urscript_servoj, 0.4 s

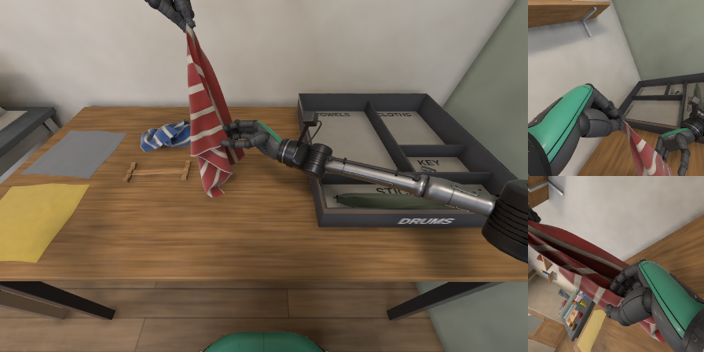R joints 67 36 -86 90 37 14 120, 531 91 220, -18 98 0, 98 18 0, 26, tips 15 27 124, 21 68 125, 4 68 125, -13 68 122, -28 69 109. L joints 78 43 -36 83 102 -71 -12, 573 137 440, 8 -52 -85, -60 65 -45, 0, tips 14 -41 126, 23 -49 125, 4 -50 127, -13 -46 122, -28 -49 109. Torso joints 282. Base. Head 0 43. Camera 120 0 535, 67 0 -74, 0 -100 0
servoj([1.1772, 0.6244, -1.5071, 1.5711, 0.6440, 0.2480, 2.0897]) # right
rq_move(185) # right
set_thumb([0.015, 0.027, 0.124]) # right
set_index([0.021, 0.068, 0.125]) # right
set_middle([0.004, 0.068, 0.125]) # right
set_ring([-0.013, 0.068, 0.122]) # right
set_little([-0.028, 0.069, 0.109]) # right
servoj([1.3585, 0.7433, -0.6246, 1.4478, 1.7812, -1.2434, -0.2144]) # left
rq_move(255) # left
set_thumb([0.014, -0.041, 0.126]) # left
set_index([0.023, -0.049, 0.125]) # left
set_middle([0.004, -0.050, 0.127]) # left
set_ring([-0.013, -0.046, 0.122]) # left
set_little([-0.028, -0.049, 0.109]) # left
set_torso([0.282])
set_base([0.000, 0.000, 0.0000])
set_head([-0.0010, 0.7491])

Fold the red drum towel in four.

rq_move(222) # right
set_thumb([0.015, 0.034, 0.124]) # right
set_index([0.021, 0.061, 0.125]) # right
set_middle([0.004, 0.059, 0.125]) # right
set_ring([-0.013, 0.059, 0.122]) # right
set_little([-0.028, 0.060, 0.109]) # right
set_thumb([0.018, -0.068, 0.115]) # left
set_index([0.020, -0.036, 0.120]) # left
set_middle([0.005, -0.041, 0.123]) # left
set_ring([-0.013, -0.047, 0.122]) # left
set_base([0.000, 0.000, -0.0001])
